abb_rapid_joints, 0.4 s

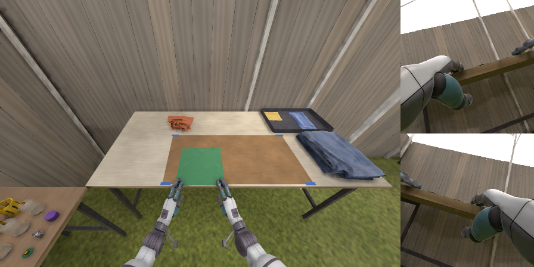R joints -13 23 -24 96 29 28 -3, 467 -112 732, 76 39 -52, 56 0 83, 87, tips 21 48 154, 33 152 142, 6 159 148. L joints -16 15 -14 96 5 26 16, 463 115 731, 76 -39 -52, -56 0 -83, 88, tips 21 -48 153, 33 -153 142, 6 -160 147. Torso joints 564. Base. Head 0 42. Camera 117 0 1551, 74 0 -67, 0 -100 0
T_ROB_R: MoveAbsJ [-12.5,23.0,-23.8,95.7,29.1,28.4,-3.2], vmax, fine, tool0;
T_ROB_R: g_MoveTo 87.3;
T_ROB_R: Set_thumb [21.2,47.9,153.6];
T_ROB_R: Set_index [32.6,152.4,142.4];
T_ROB_R: Set_middle [6.2,158.6,147.9];
T_ROB_L: MoveAbsJ [-15.9,15.2,-14.4,95.8,4.6,26.0,16.0], vmax, fine, tool0;
T_ROB_L: g_MoveTo 88.1;
T_ROB_L: Set_thumb [21.4,-47.8,153.0];
T_ROB_L: Set_index [32.9,-152.7,142.3];
T_ROB_L: Set_middle [6.3,-159.9,147.4];
Set_torso [563.8];
Set_base [0.0,0.0,0.0];
Set_head [-0.1,42.0];

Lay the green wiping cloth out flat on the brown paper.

T_ROB_R: MoveAbsJ [-14.4,23.2,-23.7,96.6,28.8,29.5,-3.4], vmax, fine, tool0;
T_ROB_R: g_MoveTo 86.7;
T_ROB_R: Set_thumb [21.3,48.4,153.1];
T_ROB_R: Set_index [32.5,152.4,142.4];
T_ROB_R: Set_middle [6.2,157.9,148.3];
T_ROB_L: MoveAbsJ [-17.6,15.2,-14.2,96.6,4.5,26.8,15.6], vmax, fine, tool0;
T_ROB_L: g_MoveTo 87.1;
T_ROB_L: Set_thumb [21.5,-48.0,153.0];
T_ROB_L: Set_index [32.9,-152.7,142.5];
T_ROB_L: Set_middle [6.2,-158.5,148.1];
Set_base [0.1,0.1,0.0];
Set_head [-0.1,41.9];
